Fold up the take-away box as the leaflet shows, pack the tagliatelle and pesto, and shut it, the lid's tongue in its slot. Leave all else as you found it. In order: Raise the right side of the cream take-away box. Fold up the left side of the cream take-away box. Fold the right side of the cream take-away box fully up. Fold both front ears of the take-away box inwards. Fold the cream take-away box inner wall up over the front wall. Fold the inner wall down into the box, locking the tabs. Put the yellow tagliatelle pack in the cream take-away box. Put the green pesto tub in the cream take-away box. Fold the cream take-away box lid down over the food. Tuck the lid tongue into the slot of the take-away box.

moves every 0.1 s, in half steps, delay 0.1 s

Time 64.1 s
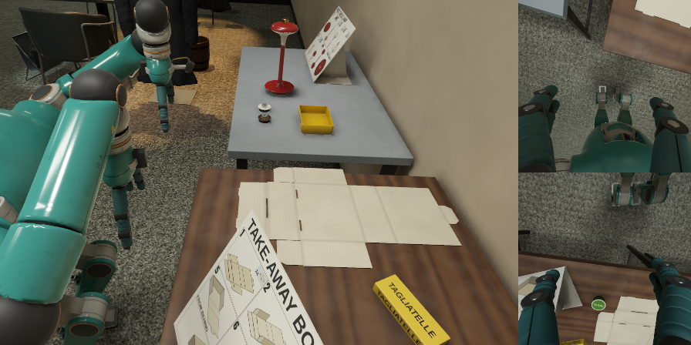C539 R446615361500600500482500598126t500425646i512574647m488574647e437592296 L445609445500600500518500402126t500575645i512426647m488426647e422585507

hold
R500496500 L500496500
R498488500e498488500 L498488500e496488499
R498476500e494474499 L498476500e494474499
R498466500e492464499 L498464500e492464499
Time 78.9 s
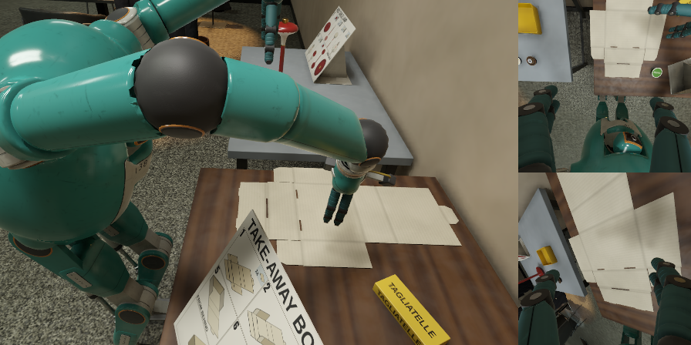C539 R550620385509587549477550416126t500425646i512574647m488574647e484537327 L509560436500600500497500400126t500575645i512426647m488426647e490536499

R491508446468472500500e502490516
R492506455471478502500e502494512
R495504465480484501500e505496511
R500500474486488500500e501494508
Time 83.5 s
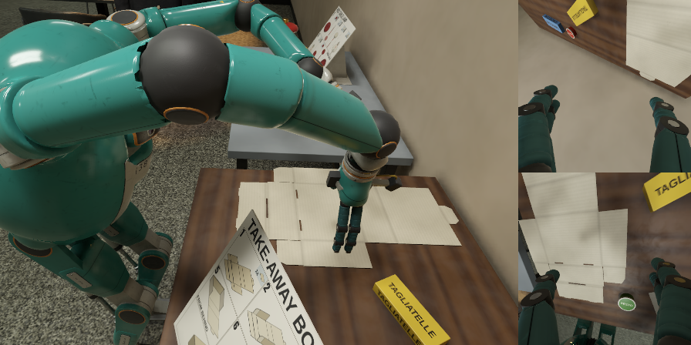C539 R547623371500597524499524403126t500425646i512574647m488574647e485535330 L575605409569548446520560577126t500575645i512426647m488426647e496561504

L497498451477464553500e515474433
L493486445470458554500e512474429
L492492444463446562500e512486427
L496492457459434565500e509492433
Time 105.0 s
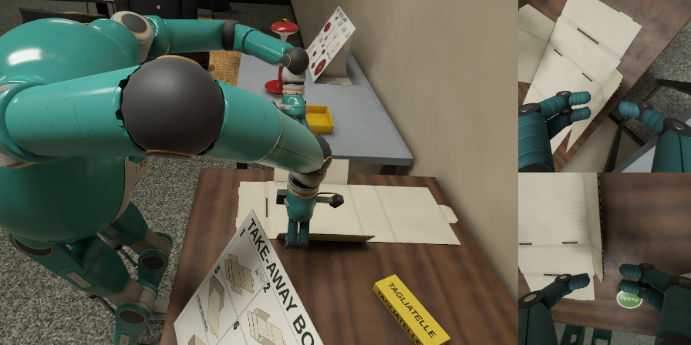C539 R526639373500599515499515401037t500472629i512526631m488526631e482539321 L529636446500592460455536582035t500527629i512475631m488475631e482583527

L485532504489574466500
L492522503493546479500
hold
hold
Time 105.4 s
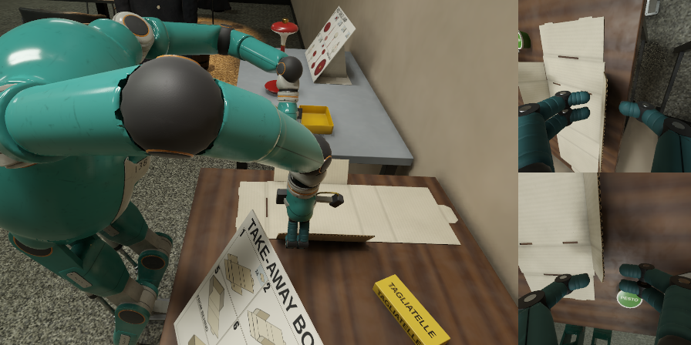C539 R526639373500599515499515401037t500472629i512526631m488526631e482539321 L526641447500589454501546589036t500527629i512474631m488474631e477588530

L500500500500500500500
hold
R500504502 L498504498
R495524507506500501500 L493520489498500502500
R494542513510500499500t500505500i500496500m500496500 L491536481t500495500i500505500m500504500
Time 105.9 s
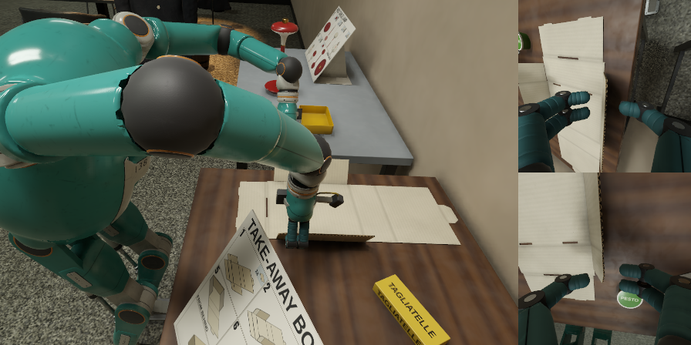C539 R526640374500599516499516401037t500472629i512526631m488526631e483539321 L526641447500589454501546589036t500527629i512474631m488474631e477588530

R494540513t500512500i500488500m500488500 L495536481t500489500i500512500m500512500
R498524512t500503499i500498499m500498499 L498522488t500498499i500502499m500502499
R499512506500502500500t500501500i500498500m500498500 L499510494t500499500i500503500m500502500
R500504502500506502500t500499500i500495500m500495500 L500502498500496502500t500500501i500505500m500505500
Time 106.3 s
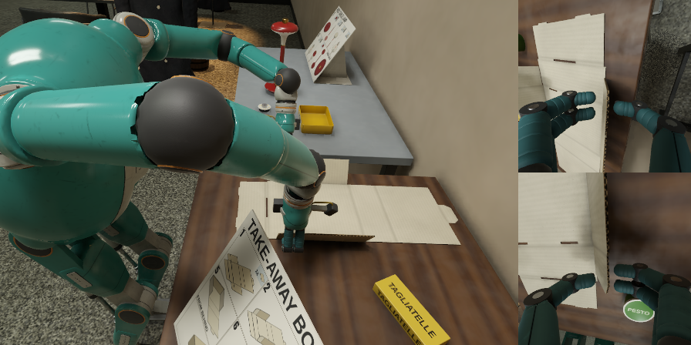C539 R525647376500598520499520402024t500479629i512520630m488520630e485544321 L525648443499588453501547588024t500521629i512480631m488480630e478592528

R498500502501512506500i500495500m500495500 L499498496499488506500t500498501i500505500m500505500
R497498504500520512500t500503500i500495500m500495500 L497496492501480510500t500496500i500505500m500505500
R494494511500536518500t500505500i500495500m500495500 L494494485505464519500t500495500i500505500m500505500e513490494
R493490521501550524500i500495500m500495500e509496521 L493492481509450525500i500505500m500505500
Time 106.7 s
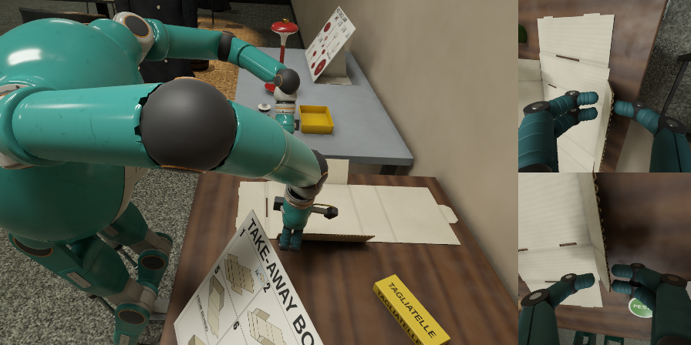C539 R524647377496598520486519403020t500480629i512516631m488516631e485544322 L524647442499589454488546588018t500520630i512485631m488484631e478593528

R491490523500562528500t500504500i500495500m500499500e509492523 L493490477512440528500t500501500i500505500m500505500
R492488525500566526500t500504500i500495500m500501500 L493488475512434530500i500505500m500505500
R491496523498568526500t500504500i500495500 L491496477512432530500i500505500m500505500
R499486524497570522500t500504500i500495500 L497488479513432526500i500505500m500505500
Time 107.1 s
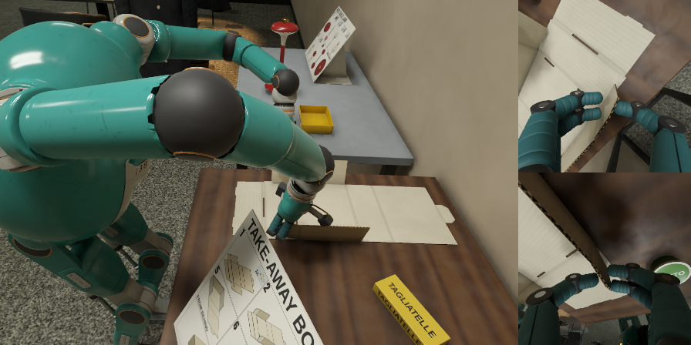C539 R522645382487596524440512421011t500485630i512511631m488515631e487544326 L523646437499592461441531574012t500520630i512490631m488490631e483591524

R497496522497572520500t500504500i500495500e503494510 L493494481513430526500i500505500m500505500
R496498518496572518500t500504500i500496500e501494506 L494494483511430526500t500495498i500501499m500501499
R498498512497570520500t500501499i500499499m500497498e498498498 L498496486507430525500t500491497i500502498m500502498
R501496508499570524500t500503497i500498498m500494497e499504492 L501498492503428525500t500491496i500502497m500503497
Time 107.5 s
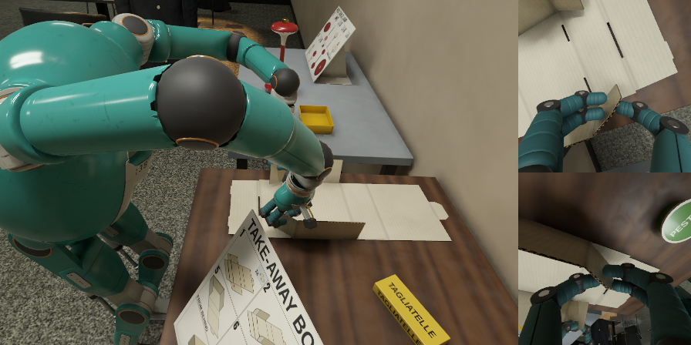C539 R521644387487595529407499463006t500488630i512505631m488517632e487542329 L522644433499595469407511536009t500520630i512495631m488492631e487590519

R502500502501570524500t500504496i500497497m500492496 L503500496501428522500t500495498i500500499m500503498e501498496
R502502498501570524500t500503498i500499499m500495498e498506488 L504502501501430522500t500497499i500501500m500506498
R506498497501568524500e496508483 L508498501501432522500
R503508492500566526500i500499500 L505506505501434522500i500501500m500506497
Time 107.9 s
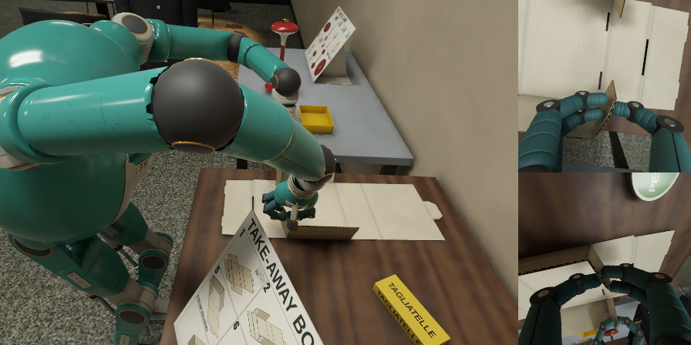C539 R522644387487592536403481514004t500488629i512504629m488514630e487542327 L522644433499595469401494484004t500515629i512495629m488491631e488589517

R509502491501562522500t500504498m500496499e496504487 L509500507499436520500t500497500i500502500
R507504493500550518500t500503498e496508485 L509502509500448516500i500501500
R498504498499510504500e499508492 L500502502501490504500i500501500m500506497
R487502506500466488500m500497500e500504498 L487500494499534490500m500505498
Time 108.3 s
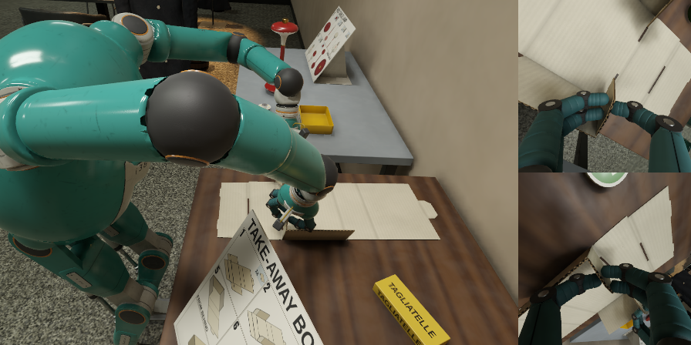C539 R524644386489591541419468549003t500489629i512504629m488514630e486544324 L524644434500595469417482447002t500514629i512497629m488492631e487590517

R479500509499440480500t500501500m500499500 L481498493499560480500t500500499m500501499
R477498507499432476500t500499500i500501500m500501500 L480496495499568478500t500501500i500499500m500499500
R479494503499434476500t500498500i500503500m500503500 L480492499501566478500t500503500i500498500m500497500
R484488498499440480500t500496500i500504500m500504500 L480486501501560480500t500504500i500496500m500496500
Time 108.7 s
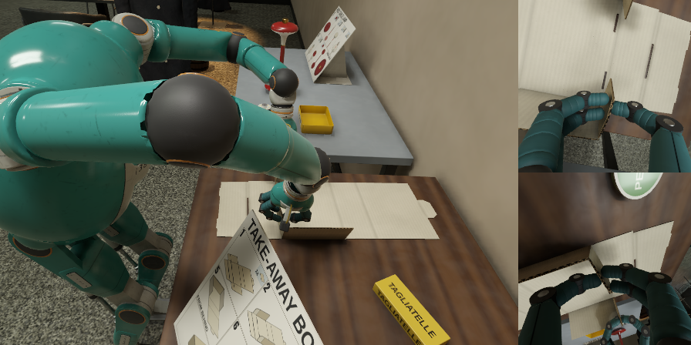C539 R519644387487593535402482510004t500488629i512504629m488514630e486544324 L520644433499595469401495488003t500515629i512497629m488492631e487590518

R489466488500458486500t500495500i500505500m500505500 L487468508500542488500t500505500i500495500m500495500
R497450481501478492500i500508501 L490452515499526492500t500503500i500494500m500495500e494468517
R520454487501496494500t500490500i500516501m500511500 L480460511498528488500t500509501i500484501m500487500e489472523
R543472496499508496500t500497500i500509501m500504500 L467480506496538483500t500502500i500492501m500495500e485488524
